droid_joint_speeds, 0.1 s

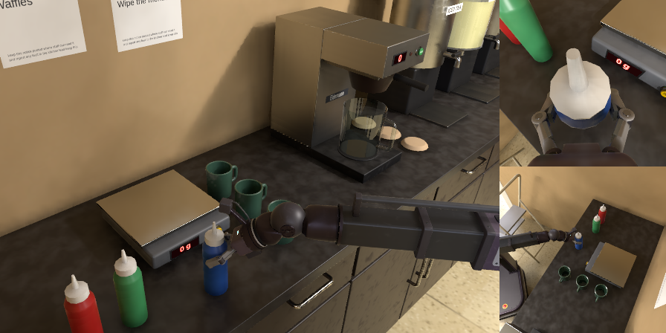R joints -86 88 133 -1 -35 1, 110 859 108, 6 82 -57, 100 -8 0, 55. Torso joints 620. Camera -618 755 796, 85 3 -53, 5 -100 2

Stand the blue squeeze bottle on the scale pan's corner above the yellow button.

[0.00, 0.002, 0.002, 0.00, 0.02, 0.00, 0.30, 0.077]
